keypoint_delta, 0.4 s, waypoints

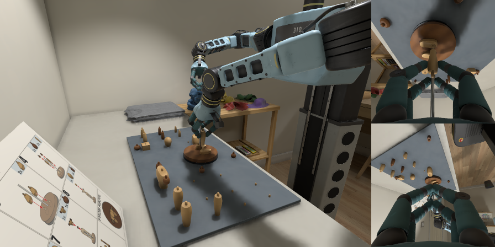R 64 160 979, -3 74 -67, 100 0 -5, 0, tips 19 -5 129, 19 5 130, -19 5 130, -19 -5 130. L 51 268 675, -17 88 44, -93 0 -37, 15, tips 19 15 131, 19 -16 131, -19 -10 128, -19 9 128. Base. Camera 1165, -1 34 94, 100 2 0

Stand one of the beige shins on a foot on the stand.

R500500500t500517490i500475483m500474483r500525484 L500516497514498509487497498t500494498i500509497m500500500r500500500
